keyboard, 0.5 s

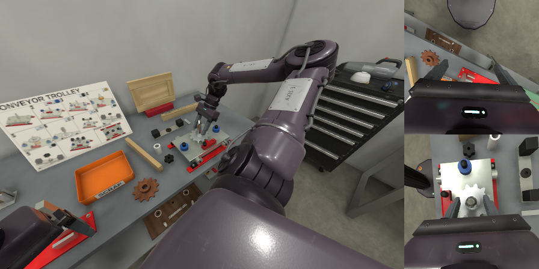R -12 434 509, -39 87 -31, -63 0 78, 55. L -250 315 12, 0 100 0, -46 0 -89, 110. Camera 537, 0 68 74, 100 0 0

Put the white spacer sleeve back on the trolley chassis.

R> a4 r83 s1 i1
